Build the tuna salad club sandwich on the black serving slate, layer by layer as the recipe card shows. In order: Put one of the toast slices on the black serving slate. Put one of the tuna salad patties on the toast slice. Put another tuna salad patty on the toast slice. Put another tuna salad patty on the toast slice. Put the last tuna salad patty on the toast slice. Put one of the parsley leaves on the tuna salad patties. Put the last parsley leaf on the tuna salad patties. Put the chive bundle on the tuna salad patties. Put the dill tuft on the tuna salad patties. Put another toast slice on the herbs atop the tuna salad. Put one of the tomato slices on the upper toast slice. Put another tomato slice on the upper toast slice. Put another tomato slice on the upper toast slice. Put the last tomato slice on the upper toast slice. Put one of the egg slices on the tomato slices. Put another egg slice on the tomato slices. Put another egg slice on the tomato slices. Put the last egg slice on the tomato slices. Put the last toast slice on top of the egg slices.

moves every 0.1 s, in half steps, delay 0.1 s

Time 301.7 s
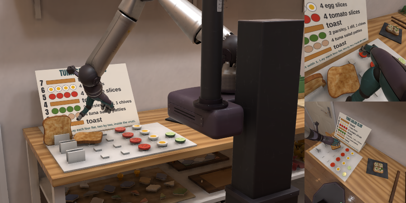C514 R441603605466592520550500587096t515472613i521622613m503622614r488624611l471619590e498484565

R490520515489462474500
R492520514492462475500
R489522513492462475500
R491522512494462475500
R491524512494462475500
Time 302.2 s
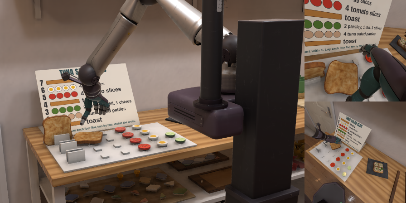C514 R439608607481598505524500597096t515472613i521622613m503622614r488624611l471619590e499488571

R490526511496464474500
R492530510497466476500
R494534509499472479500
R495534508501478486500e483530503
hold
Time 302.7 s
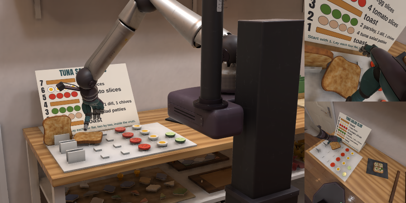C514 R437614609497600500500500600096t515472613i521622613m503622614r488624611l471619590e498493575

R500512500501494497500
hold
hold
R503498501500500500500
hold
hold
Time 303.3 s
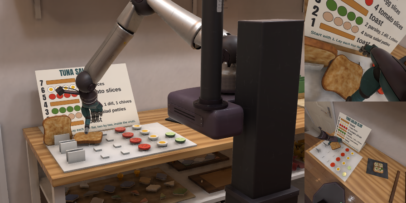C514 R437616610500600500496500600096t515472613i521622613m503622614r488624611l471619590e496496575

hold
R502520496
R500542496500498500500
R500558496
R499556498
R502538499
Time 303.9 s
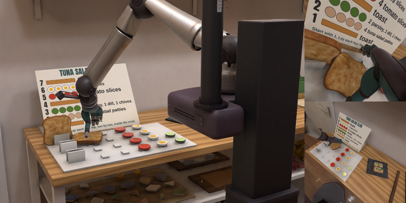C514 R437622610500600500496500600096t515472613i521622613m503622614r488624611l471619590e494500575

hold
hold
hold
Rt502499501i501495504m500496505
Rt504506505i501494504m500493504
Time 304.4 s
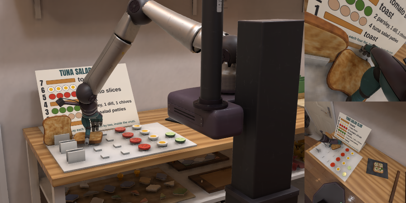C514 R436627610500600500495500600096t515471614i521621614m503622616r488624611l471619590e493503576

Rt505515509i501493505m500492505
Rt500515507i500491504m500490504
Rt495514504i500491504m500491503
Rt495510502i500490504m500490503
Rt498505501i500491504m501489503
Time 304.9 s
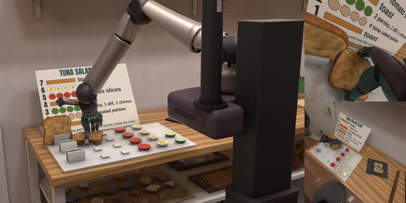C514 R436627610500600500495500600096t515486621i522611620m503611621r488624611l471619590e493503576

Rt503504501i500491503
R502500499t507505502i500491503
Rt509507502i499494502m500494501
Rt504509502m500496500
Rt494510503i500496501m500497500
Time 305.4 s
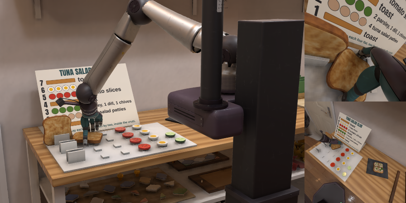C514 R436627610500600500495500600096t523483620i521607622m504605624r488624611l471619590e492503576

hold
hold
R504496500
R506490499
R506480499
